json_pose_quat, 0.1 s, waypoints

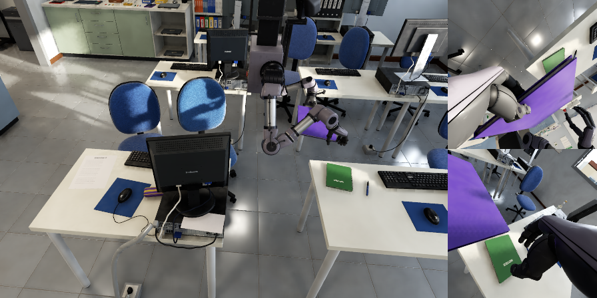R 416 -290 1025, 0 1 -100, 91 42 0, 47, tips 15 16 124, 23 78 125, 5 78 125, -14 78 122, -35 79 110. L 366 74 993, -8 -98 16, 2 15 99, 6, tips 15 -35 124, 21 -56 126, 5 -56 125, -11 -54 121, -29 -51 109. Base. Camera -87 -1571 1979, -7 77 -64, 99 10 2
{"right": {"position": [0.416, -0.290, 1.025], "rotation": [0.002, -0.539, -0.842, -0.003], "gripper": 0.047, "thumb": [0.015, 0.016, 0.124], "index": [0.023, 0.078, 0.125], "middle": [0.005, 0.078, 0.125], "ring": [-0.014, 0.078, 0.122], "little": [-0.035, 0.079, 0.110]}, "left": {"position": [0.366, 0.074, 0.993], "rotation": [0.759, 0.649, -0.026, -0.034], "gripper": 0.006, "thumb": [0.015, -0.035, 0.124], "index": [0.021, -0.056, 0.126], "middle": [0.005, -0.056, 0.125], "ring": [-0.011, -0.054, 0.121], "little": [-0.029, -0.051, 0.109]}, "base": [0.000, 0.000, 0.000]}

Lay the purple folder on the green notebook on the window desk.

{"right": {"position": [0.419, -0.292, 1.026], "rotation": [0.003, -0.533, -0.846, -0.002], "thumb": [0.015, 0.015, 0.124], "little": [-0.034, 0.078, 0.110]}, "left": {"position": [0.368, 0.073, 0.995], "rotation": [0.759, 0.649, -0.024, -0.031], "gripper": 0.000, "thumb": [0.020, -0.075, 0.103], "index": [0.019, -0.034, 0.115], "middle": [0.005, -0.049, 0.122], "ring": [-0.012, -0.050, 0.120], "little": [-0.029, -0.049, 0.108]}, "base": [0.066, -0.037, -0.035]}
